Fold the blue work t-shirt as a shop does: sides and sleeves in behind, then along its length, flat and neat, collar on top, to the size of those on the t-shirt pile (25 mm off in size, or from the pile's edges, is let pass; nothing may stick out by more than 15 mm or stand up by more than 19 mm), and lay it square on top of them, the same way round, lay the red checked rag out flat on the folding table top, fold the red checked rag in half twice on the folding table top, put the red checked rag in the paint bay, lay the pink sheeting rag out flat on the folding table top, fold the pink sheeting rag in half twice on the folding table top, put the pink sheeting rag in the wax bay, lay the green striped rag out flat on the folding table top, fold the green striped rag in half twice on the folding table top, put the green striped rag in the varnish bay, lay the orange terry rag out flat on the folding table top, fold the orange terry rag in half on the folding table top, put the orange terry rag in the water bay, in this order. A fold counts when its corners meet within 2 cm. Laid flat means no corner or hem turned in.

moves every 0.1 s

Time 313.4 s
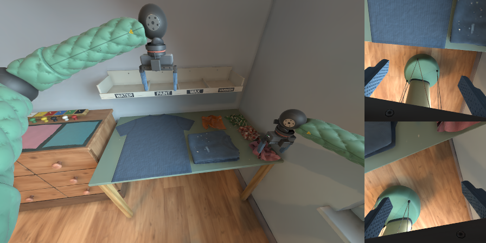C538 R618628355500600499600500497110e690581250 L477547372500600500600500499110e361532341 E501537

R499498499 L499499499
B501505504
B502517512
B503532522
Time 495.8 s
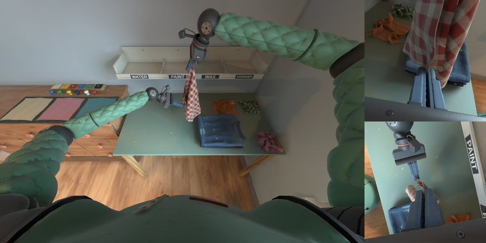C553 R507581404468593517503483598003e640542343 L500647404588547503504500400002e358614317 E500552

hold
hold
hold
hold
hold
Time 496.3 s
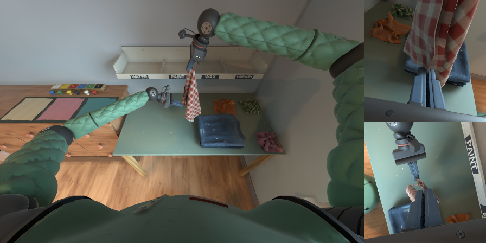C553 R507581404468593517503483598003e640542343 L500647404588547503504500400002e358614317 E500552

hold
hold
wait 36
L500499498
hold
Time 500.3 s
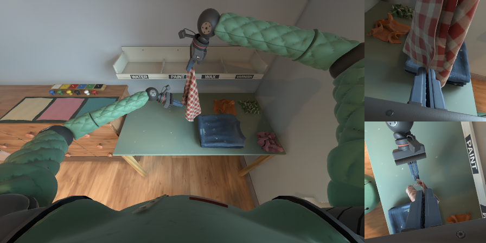C553 R507581404468593517503483598003e640542343 L500647404588547503504500400002e358614317 E500552

hold
hold
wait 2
R499499499501497499500 L496497499501500501500
R498500500502494497500 L491495499501500502500
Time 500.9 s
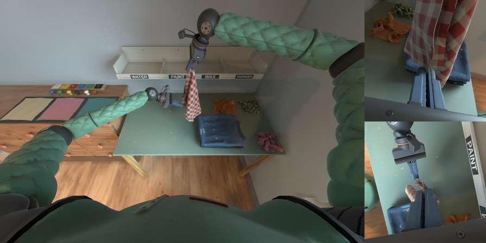C553 R506581404469593517500482598003e640542343 L499647404587548504504501400002e357614317 E500552

R497502501502490495500 L484493499501499503500
R496504501502487494500 L479492500502499505500
R495505501502486494500 L477491501502499505500e489485500
R496505501503485494500 L478491500502499505500
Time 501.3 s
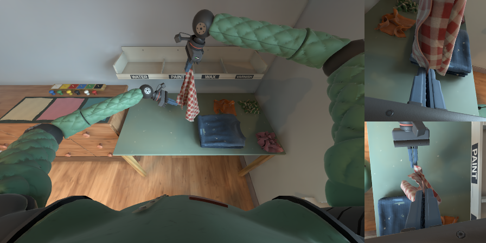C553 R505583405474595514479480596003e636542346 L490644404584554506505504400002e351608315 E500552

R496505501503485494500 L478491501502499505500
R497506501502486493500 L478490501501499505500
R497507502502486493500 L478489502502499505500
R497507503503485494500e485500509 L479490502502499506500
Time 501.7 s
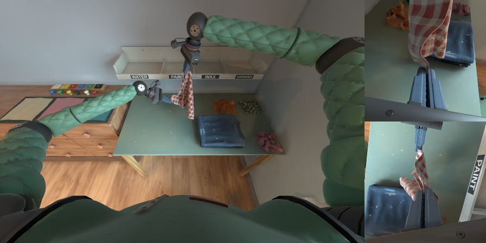C553 R503587407481597513457480588003e631541349 L480640405580560509507507400002e345602313 E500552

R497508503503485494500e484498509 L479490502502499506500
R497508503503485493500e484499509 L479489503502499505500
R497508503502486493500 L480491502501499505500
R498507504502486494500 L478490503502498505500e494487499
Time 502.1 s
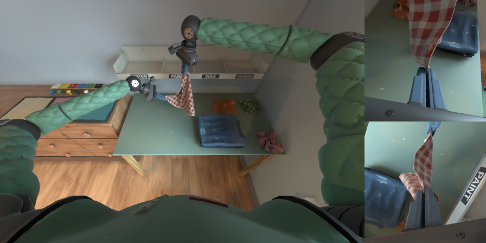C553 R502591409488598512436483575003e626539352 L470636407575566512508509401002e340595311 E500552

R498508504503486495500 L479491503503498506500e495487500
R498509504503485495500 L479490504503499507500e495488501
R498511504503485495500 L480490504504499507500
R498512504502485495500 L479489506504498508500
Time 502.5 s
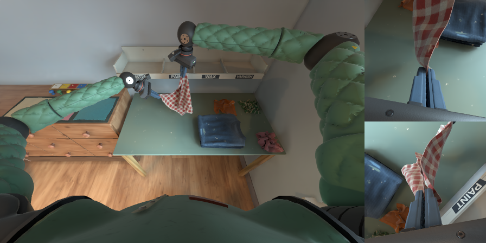C553 R500596411492599514420485558003e623539354 L461632409567572518509516402002e336589309 E500552

R497512504502484495500 L478489506504498508500
R496513505503484496500 L479490506504498508500
R497514505503485496500 L479489508505498508500
R498516505502485496500 L479488509505498508500
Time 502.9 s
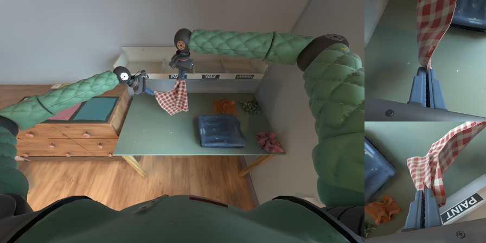C553 R499603414496599516408490537003e619541356 L451628413558578525510523403002e333583307 E500552

R497516506502485496500 L480488508504498508500
R496517507503484496500 L480487509505498508500
R497517508503485495500 L480489509505498508500e500490504
R498518508502486495500 L480489509504498508500
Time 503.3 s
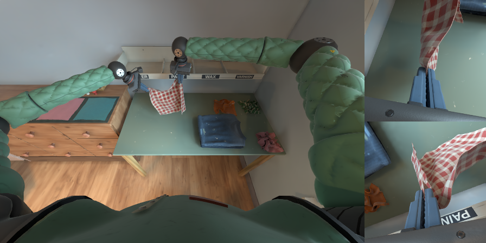C553 R497611418499598518401496515003e615544358 L442624418548582532509531405002e330579306 E500552

R497518508502485496500 L479488510504498508500
R498519508503485496500e485508506 L480489509504498508500
R499516506502488497500 L484490509504498507500
R499510503502491498500 L489493506503499505500
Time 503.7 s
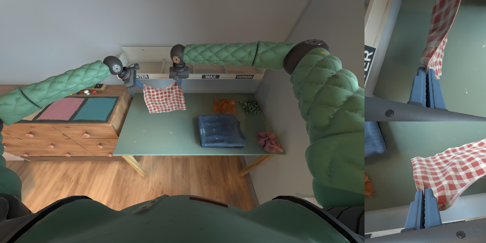C553 R496619421500598521400501495003e611546359 L434621422538585537508537407002e329574306 E500552

R501505501 L496495502
L499496500
R501498499500500500500
hold
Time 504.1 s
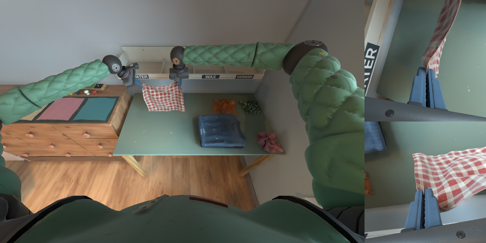C553 R496620421500598521400502492003e611547359 L433620422537585538508538408002e329574306 E500552

hold
hold
L502498499
R501498499 L503498499
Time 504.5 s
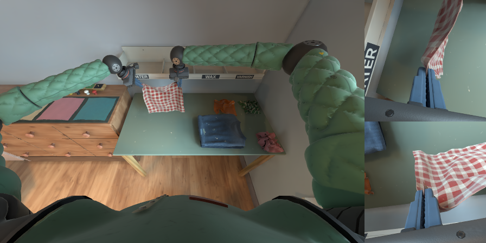C553 R496620422500598521400502493003e611547359 L433620423537585538508538408002e329574306 E500552

hold
hold
hold
hold
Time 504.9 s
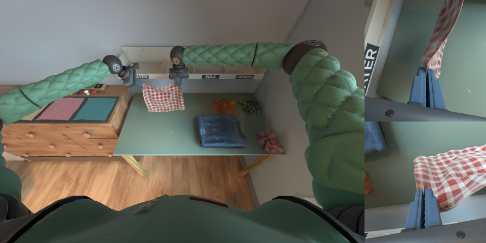C553 R496620422500598521400502493003e611547359 L433620423537585538508538408002e329574306 E500552

hold
hold
hold
hold
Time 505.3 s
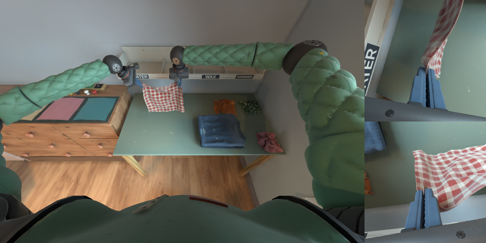C553 R496620422500598521400502493003e611547359 L433620423537585538508538408002e329574306 E500552

hold
hold
hold
hold
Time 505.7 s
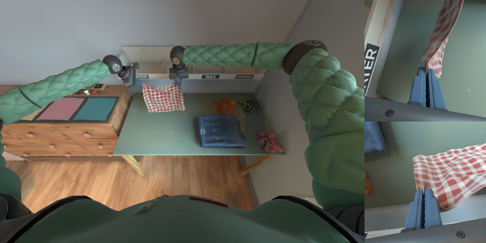C553 R496620422500598521400502493003e611547359 L433620423537585538508538408002e329574306 E500552

hold
hold
hold
hold
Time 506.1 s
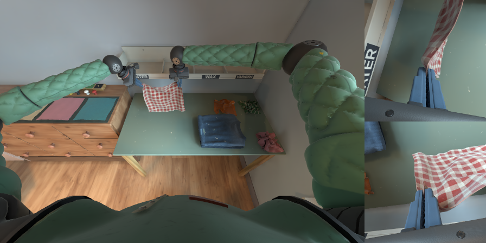C553 R496620422500598521400502493003e611547359 L433620423537585538508538408002e329574306 E500552

hold
hold
hold
hold
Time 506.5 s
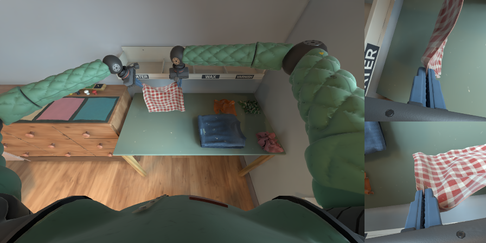C553 R496620422500598521400502493003e611547359 L433620423537585538508538408002e329574306 E500552

hold
hold
hold
hold
R501503502 L498504502
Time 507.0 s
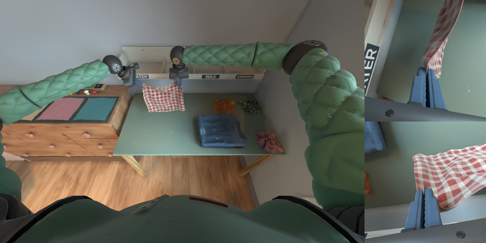C553 R496620422500598521400502493003e611547359 L433620423537585538508538408002e329574306 E500552

R501510505 L495511505
R502517506 L492518506
R503521506 L491522506
R503522505 L493523504
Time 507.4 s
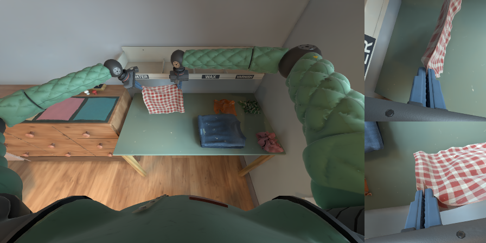C553 R496627425500598521400502493003e609551360 L429628426537585538508538408002e330577305 E500552

R502521501500499500500 L496520501501500500500
R501518495e491512502 L498517496501501500500e504507503
R501518490500499500500e492512502 L500515491502502500500
R501516486e495511501 L501513486502502500500
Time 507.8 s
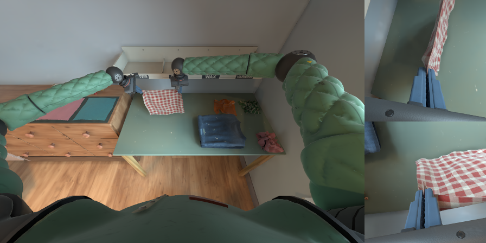C553 R496637423500598521400502491003e609555359 L428637425538584538506539408002e329579303 E500552

R502516483499499500500 L500515483502502501500
R502514481 L500515482503502501500
R502514481499499500500 L502514481503503500500
R502514479499498500500 L501515478503503500500
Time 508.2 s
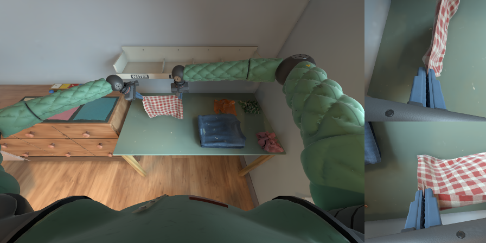C553 R497643416500598520401502490003e611558359 L428643418539583540503543410002e326581298 E500552

R502515476498498499500 L501515475503504500500
R501516473498498499500 L501514473503504500500
R500516472499498500500 L502514472503504501500
R501516471499498500500 L502514471503504501500
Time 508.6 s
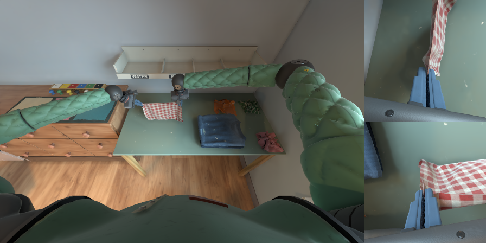C553 R497651406500598518401503487003e613563358 L428650407541581542497547412002e323582291 E500552

R502516471499498500500 L502514471503503500500
R502516473499498500500e498510499 L501515473503503500500e496501490
R501516474498498500500 L501517475503504501500
R501516476 L501518477503503501500
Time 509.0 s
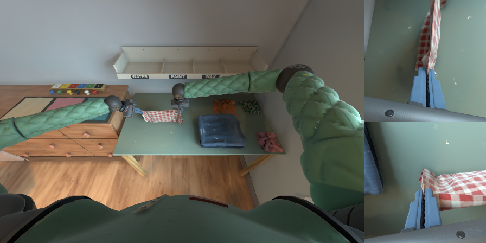C553 R497658394500599516401503484003e614566357 L428658396542580543492551414002e319581284 E500552

R501517475499499500500 L502519476503503500500
R501516476499498499500 L501517476503503500500
R500516476 L501518476503503500500
R500518475499498500500 L501519475503503500500
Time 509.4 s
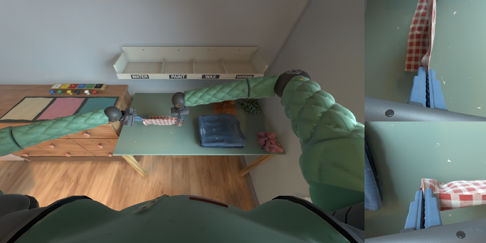C553 R497666384501599515402503482003e614572356 L428667385544578545488555417002e317583278 E500552

R501518476 L501518476503503501500
R501518477499499500500 L501518477503503501500
R502519477499498500500 L501519477503503501500
R502520477499498500500 L501521477503503501500
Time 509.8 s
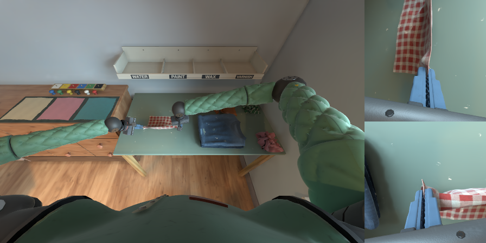C553 R497675374500599513402503479003e615578354 L428676376545576546484558420002e316585272 E500552

R502520478499498500500 L501521477504503500500
R502521477499498500500e494514498 L501521476504503500500
R502520477499499500500e494513498 L500521476503503501500
R501521477499499500500 L501520477503503501500
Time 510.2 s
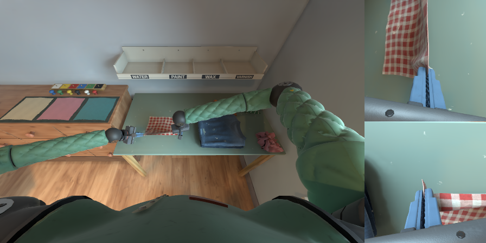C552 R498685365500599511403503477003e614583353 L428686366547574548480562424002e316588267 E500552

R500521478498498500500 L502520478504504501500
R501518480 L502519479504503501500
R502517481499498500500 L502518481503503501500
R501517482499498500500 L502517482503503500500
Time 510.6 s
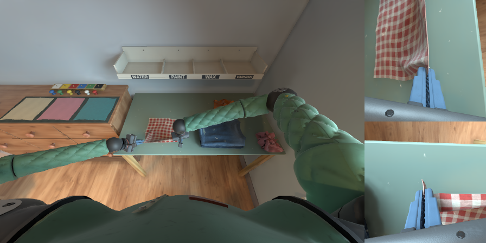C552 R498694356500600509403502475003e613590351 L428695358549572549476566429002e316592262 E500552

R500516484499498500500 L501515484504503500500
R500515485 L500514485503502501500
R500515486499499500500 L500513486503502501500
R501512489 L501511489503502501500
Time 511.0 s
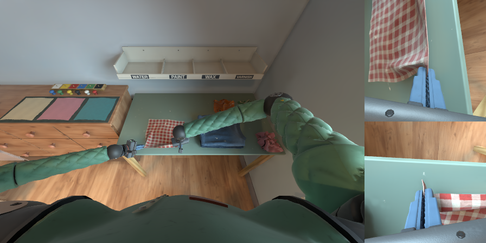C552 R497701350500600508404502473003e612595350 L428702351550570551472569433002e317596257 E500552

R501507492500499500500 L501507492
R501502496500499500500 L501503495501501500500
R501500498
hold
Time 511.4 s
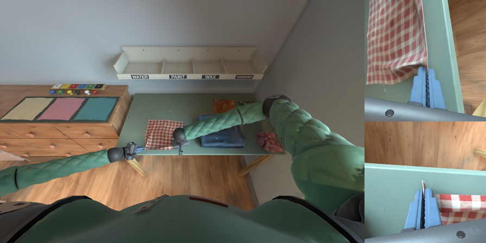C552 R497704348500600507404502472003e611597350 L428704350551569552471570435002e317598256 E500552

hold
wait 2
R503500498 L500500498
R506503497
R508504497 L501500497
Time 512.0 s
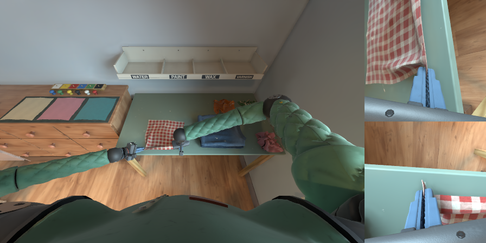C552 R498705348500600507404502472003e612597349 L428705350551569552471570435002e317598256 E500552

R508503498 L500501496
R508503499 L500501496
R508504498 L500501497
R508504498 L500501497
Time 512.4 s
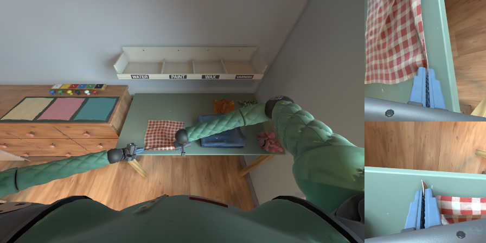C552 R501707347500600507404502472003e615597348 L428706349551569552471570435002e317599255 E500552

R508504497 L500500496
hold
hold
hold
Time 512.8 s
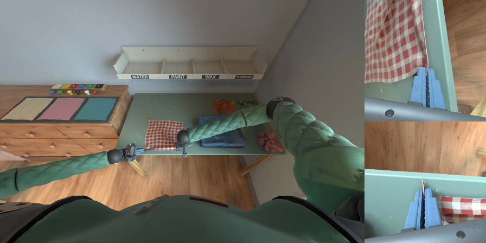C552 R503708347500600507404502471003e616598347 L428706348551569552471570435002e317599254 E500552

R502499499500500499515 L499499498500500501511
R502498499500500499521 L498498497500500501515
R502495498 L496497495
R502492497 L494496492
